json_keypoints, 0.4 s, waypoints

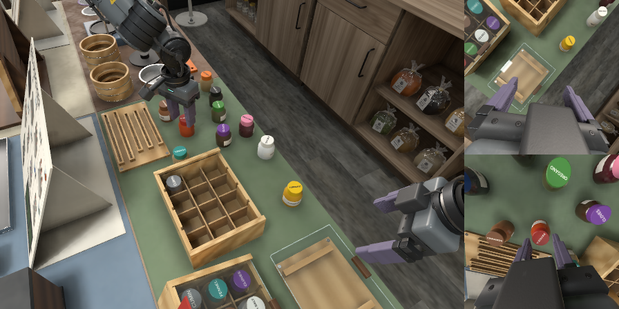R 194 -240 867, 0 0 -100, 25 97 0, 44. L 430 228 969, -11 -41 -91, -97 25 0, 94. Base. Camera 711 61 1415, -61 -19 -77, -31 95 1
{"right": {"points": [193.9, -240.2, 986.6, 185.9, -270.5, 866.5, 201.7, -208.8, 866.7]}, "left": {"points": [443.0, 277.2, 1077.3, 375.0, 242.5, 968.6, 485.3, 213.8, 968.5]}, "base": [0.0, 0.0, 0.000]}

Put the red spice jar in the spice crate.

{"right": {"points": [193.5, -240.0, 977.4, 190.4, -250.8, 857.4, 196.3, -227.9, 857.5]}, "left": {"points": [442.9, 277.3, 1077.4, 374.9, 242.6, 968.6, 485.2, 213.9, 968.6]}, "base": [0.0, -0.1, 0.000]}
